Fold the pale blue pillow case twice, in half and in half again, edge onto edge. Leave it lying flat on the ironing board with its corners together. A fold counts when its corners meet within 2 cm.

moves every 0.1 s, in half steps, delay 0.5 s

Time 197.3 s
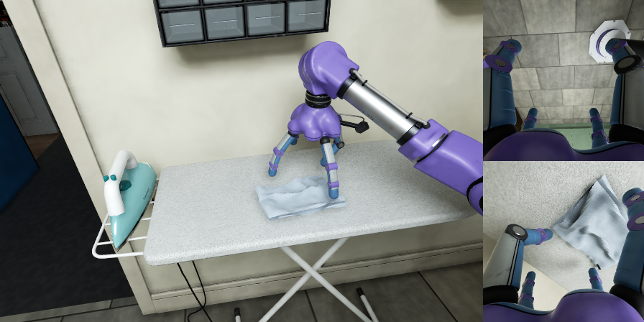C531 R538603412497600509403499477128t500451679i624500671m500598682r391500678 L451566225500600500565500576195t500610679i610500679m500390679r390500679

Rt500501500i480500504m500494499
Rt500501500i482500502m500494499r508500499
Rt500500499i486500501m500494499r506500499
Rt500499500i490500499m500494498r506500498
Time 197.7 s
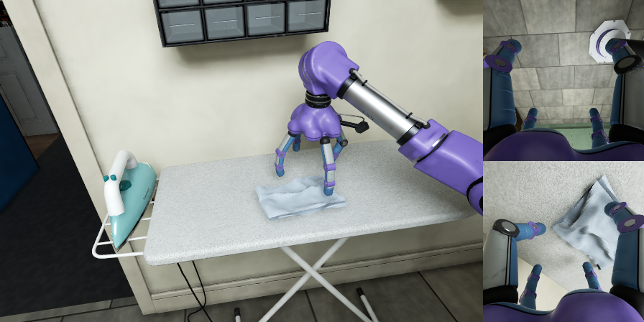C531 R538603412497600509403499477120t500440679i602500680m500580685r414500683 L451566225500600500565500576195t500610679i610500679m500390679r390500679

Rt500499500i493500499m500495498r506500498
R504494502500494504500i494500499m500495498r506500498
R510484503501484512500i494500498m500495498r506500498
R514478502500476518500i494500498m500495497r506500497
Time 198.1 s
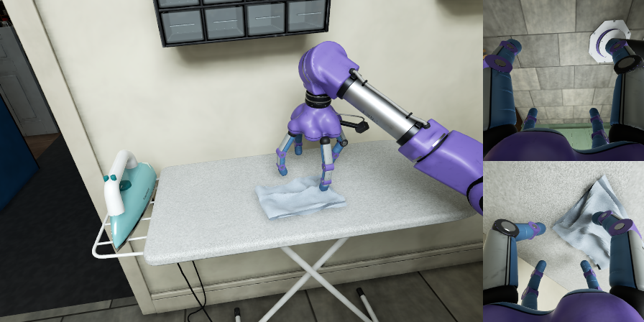C531 R538603412497600509403499477112t500441679i580500684m500572684r428500683 L451566225500600500565500576195t500610679i610500679m500390679r390500679

R515480501499472520500i494500498m500495498r504500498
R514482502499470520500i494500498
R515486501500470518500i494500498
R514488502500472518500i496500498
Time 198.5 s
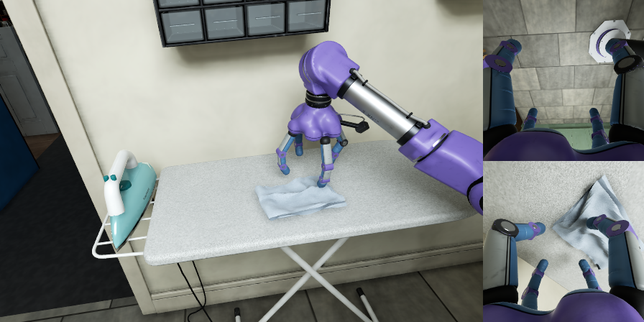C531 R539602412495599509404497474106t500440679i570500683m500565681r435500681 L451566225500600500565500576195t500610679i610500679m500390679r390500679

R514490502499472520500
R514490502498472519500
R514492502499472520500
R514494502500472518500
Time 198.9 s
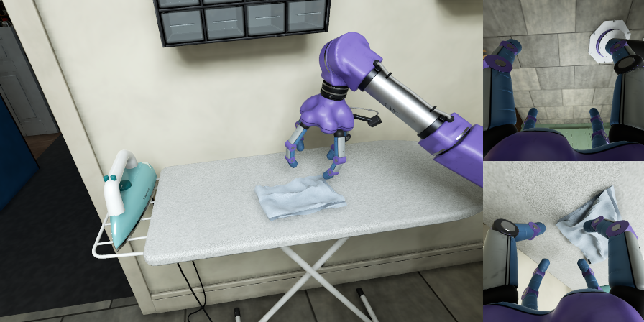C531 R541597413480598507412485454101t500440679i563500680m500560679r440500679 L451566225500600500565500576195t500610679i610500679m500390679r390500679

R516498503500472518500
R516500503499472520500
R514502502499472520500
R514502502499472520500
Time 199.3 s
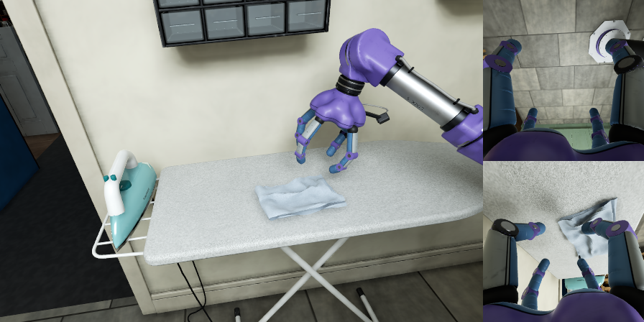C531 R544595413466594501426474438100t500440679i560500679m500560679r440500679 L451566225500600500565500576195t500610679i610500679m500390679r390500679

R513504504499472520500
R515506505500472518500
R515508505500472518500
R513508504500472518500
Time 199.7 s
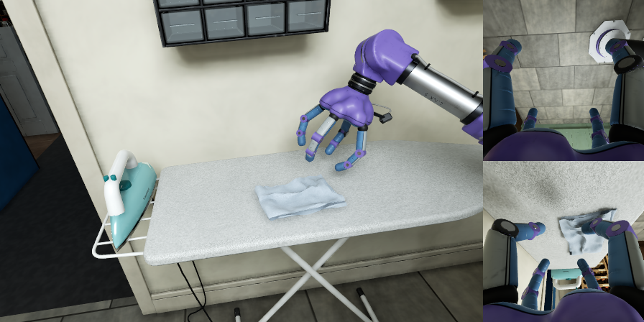C531 R547594413454589494445466424100t500440679i560500679m500560679r440500679 L451566225500600500565500576195t500610679i610500679m500390679r390500679

R512510503499472520500
R513514502500472518500
R514520502500472518500
R510518503500478513500
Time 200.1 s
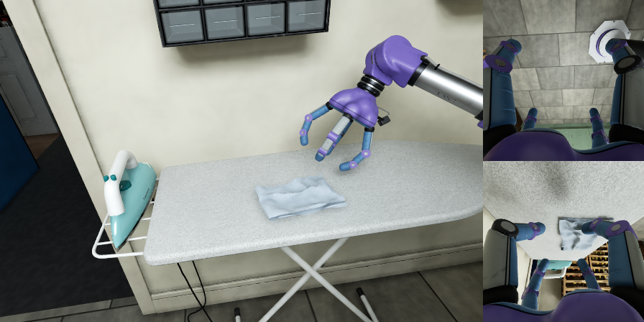C531 R549595413445582483467460414100t500440679i560500679m500560679r440500679 L451566225500600500565500576195t500610679i610500679m500390679r390500679

R504510502501490507500
hold
hold
hold
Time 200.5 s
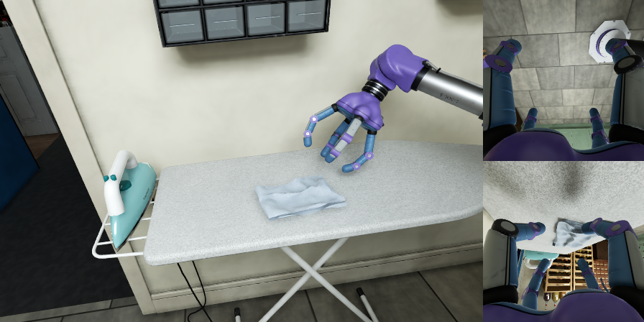C531 R552597414439574471491457410100t500440679i560500679m500560679r440500679 L451566225500600500565500576195t500610679i610500679m500390679r390500679

R500492491497512492500
R501484480496524485500
R501482474496530480500
R499488475496532480500
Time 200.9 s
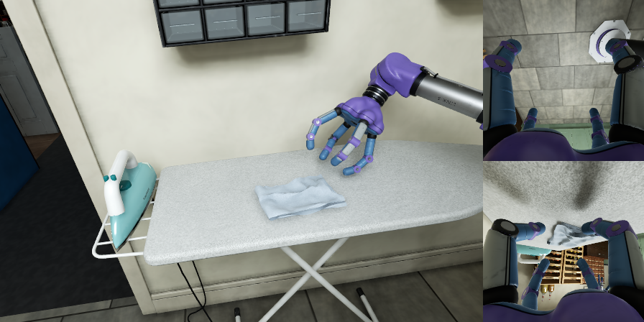C531 R552599414438571467500458409100t500440679i560500679m500560679r440500679 L451566225500600500565500576195t500610679i610500679m500390679r390500679

R498492477495530482500
R498492477495530482500
R501494476495530482500
R501496476495530482500
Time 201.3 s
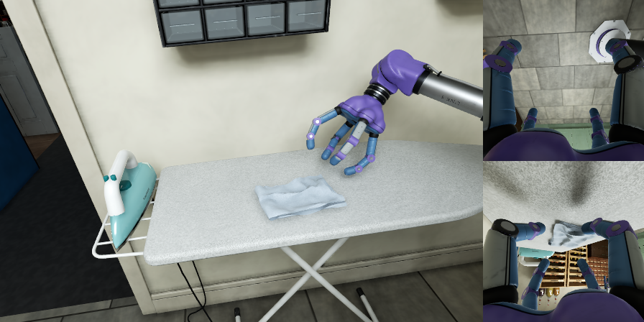C531 R553597411440575473486457411100t500440679i560500679m500560679r440500679 L451566225500600500565500576195t500610679i610500679m500390679r390500679

R500500478493530481500
R498502477494528480500
R496504476496528480500
R498504477496530480500
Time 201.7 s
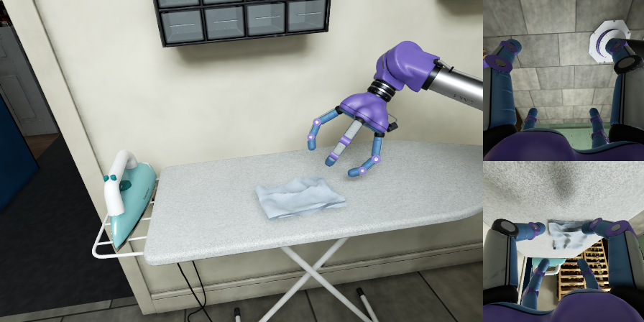C531 R552595407445582483460457419100t500440679i560500679m500560679r440500679 L451566225500600500565500576195t500610679i610500679m500390679r390500679

R498506477495530482500
R498508477496530480500
R498510477494530480500
R498512477494530480500
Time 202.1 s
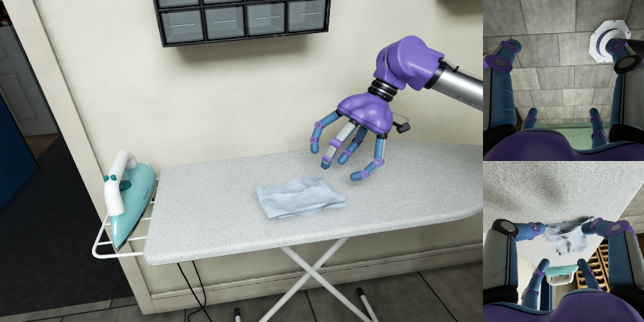C531 R553596402455589491438462431100t500440679i560500679m500560679r440500679 L451566225500600500565500576195t500610679i610500679m500390679r390500679

R498516477496530480500
R498518477496530480500
R497520479494530480500
R496522480495528482500
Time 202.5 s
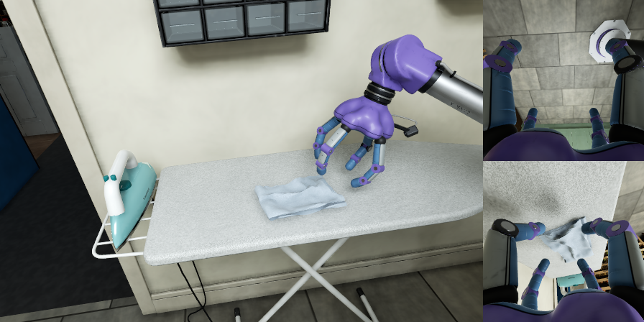C531 R553597397466594498420470448100t500440679i560500679m500560679r440500679 L451566225500600500565500576195t500610679i610500679m500390679r390500679

R498516486497518488500
hold
hold
hold
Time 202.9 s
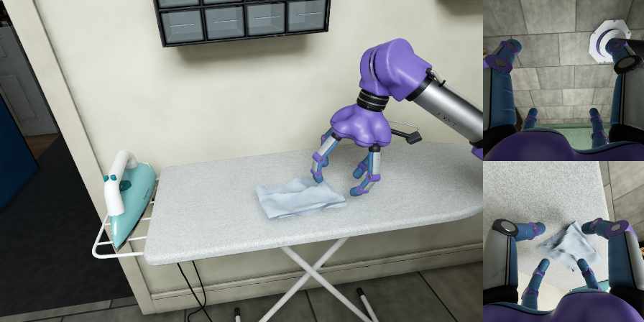C531 R553601393479598501407480469100t500440679i560500679m500560679r440500679 L451566225500600500565500576195t500610679i610500679m500390679r390500679

hold
Rt500473500i492500503m500519501r508500503
Rt500474500
Rt500470498m500519501
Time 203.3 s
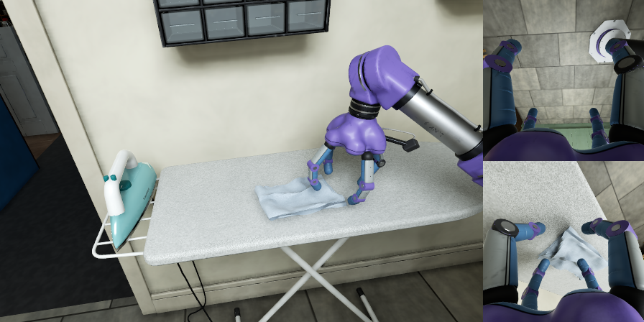C531 R553603390486599501403487480100t500440679i560500679m500560679r440500679 L451566225500600500565500576195t500610679i610500679m500390679r390500679

Rt500471493i489500500m500519498r511500500
Rt500471492i488500499m500519498r513500499
Rt500475492i487500499m500519497r513500499
Rt500484495i487500499m500519496r513500499
Rt500488496i487500498m500516496r513500498
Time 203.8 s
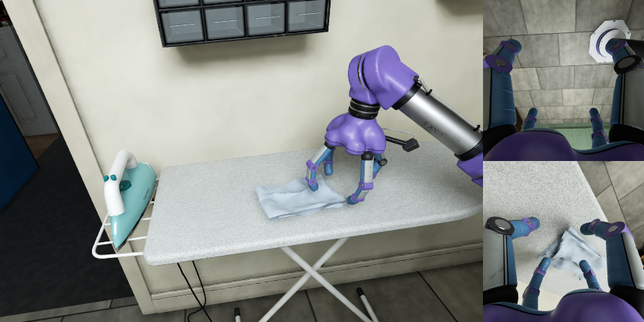C531 R553603390486599501403487479139t500417679i554500681m500575680r446500682 L451566225500600500565500576195t500610679i610500679m500390679r390500679

Rt500490497m500513497
Rt500491497m500509498
Rt500491496m500507498
Rt500491496m500507499
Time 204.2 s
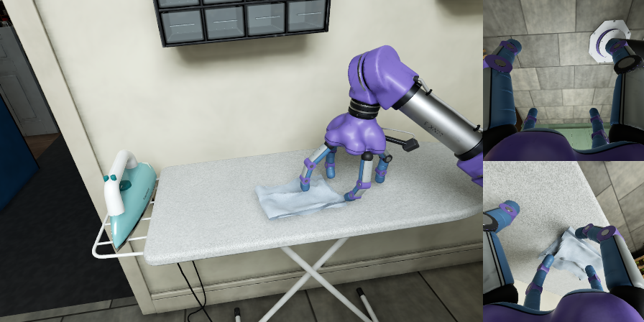C531 R553603390486599501403487479188t500387672i543500681m500594679r457500681 L451566225500600500565500576195t500610679i610500679m500390679r390500679

Rt500491496m500507499
Rt500492496m500506499
Rt500491495m500507498
Rt500490493m500506498
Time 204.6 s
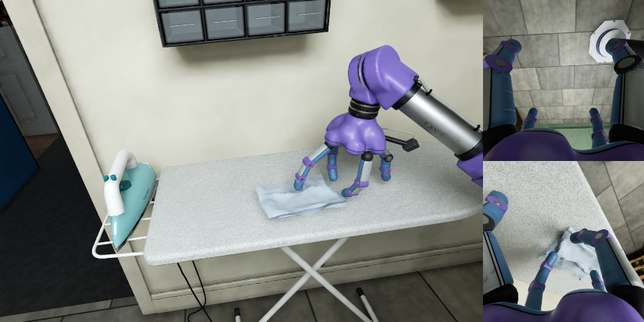C531 R553603390486599501403487479195t500371666i531500679m500612675r470500679 L451566225500600500565500576195t500610679i610500679m500390679r390500679

Rt500491493
Rt500496496
Rt500500499
R498506499
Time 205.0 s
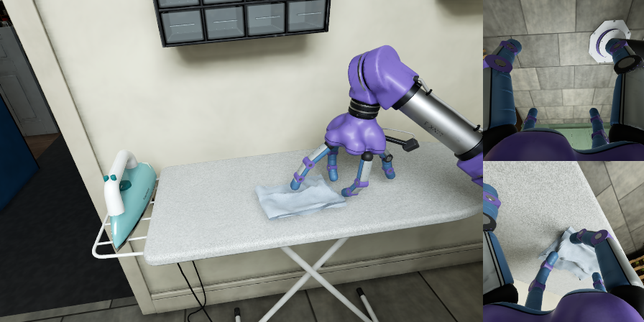C531 R553603390486599501403487479195t500361662i530500679m500619673r470500679 L451566225500600500565500576195t500610679i610500679m500390679r390500679

R498516499501500498500t500499499
R500524500502500496500t500498498
R499526502
R497524501501500498500
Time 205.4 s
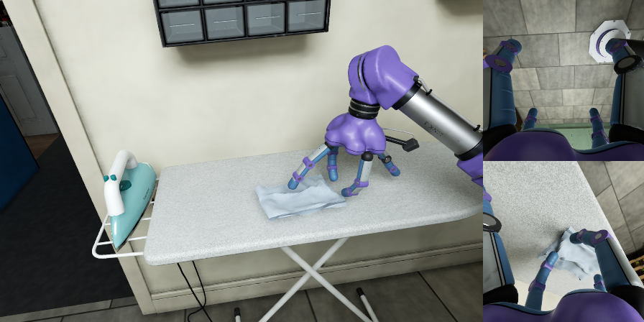C531 R553603390486599501403487479195t500350654i530500679m500625671r470500679 L451566225500600500565500576195t500610679i610500679m500390679r390500679

R494520499
R494516499
R496512500
R496508498
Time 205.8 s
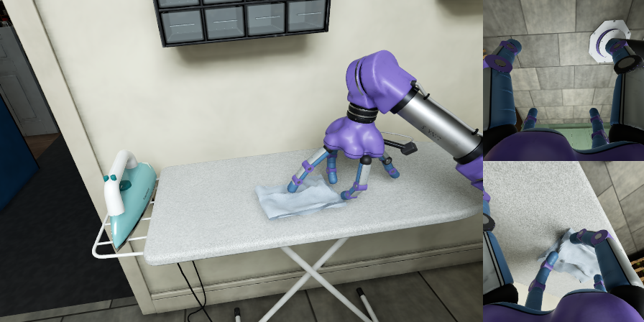C531 R553607390488599501403488479195t500350653i530500679m500626671r470500679 L451566225500600500565500576195t500610679i610500679m500390679r390500679

hold
hold
R500502500
hold
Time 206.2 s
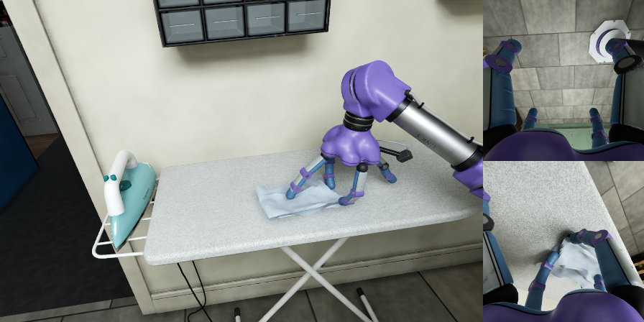C531 R552611391488599501403489479195t500350653i530500679m500626671r470500679 L451566225500600500565500576195t500610679i610500679m500390679r390500679

hold
R501504498507500499500
R501506498512500499500
R501506498509500500500
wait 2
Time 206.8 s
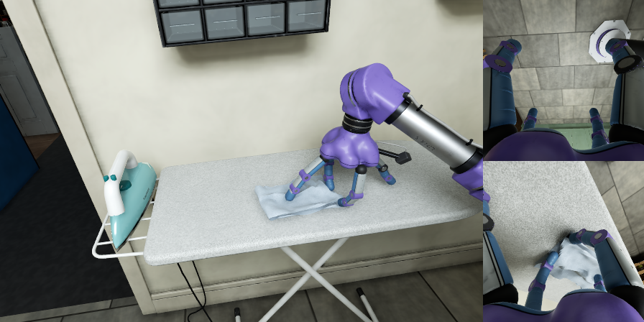C531 R551611390488599501403489479195t500350653i529499678m500626671r470500679 L451566225500600500565500576195t500610679i610500679m500390679r390500679

hold
hold
Rr492500499
hold
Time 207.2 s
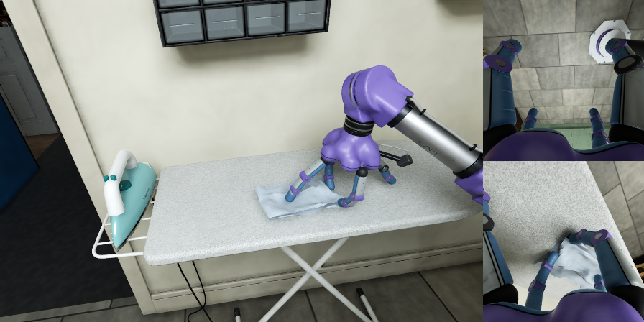C531 R551611390489599506403490478195t500350653i529500678m500626671r470500679 L451566225500600500565500576195t500610679i610500679m500390679r390500679

Rr491500500
Rr492500501
hold
hold
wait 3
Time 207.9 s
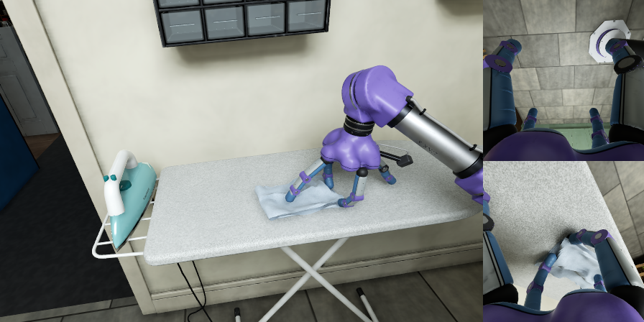C531 R551611390489599506403490478195t500350653i529500678m500626671r462500678 L451566225500600500565500576195t500610679i610500679m500390679r390500679

R501508503496500498500
R500510504490500497500
R500510504492502498500
hold
R502508501500500500500
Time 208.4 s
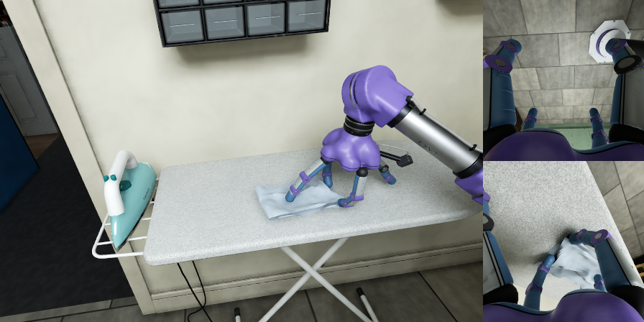C531 R551611390489599506403490478195t500350653i529500678m500626671r458500679 L451566225500600500565500576195t500610679i610500679m500390679r390500679

hold
hold
hold
Rr492500500
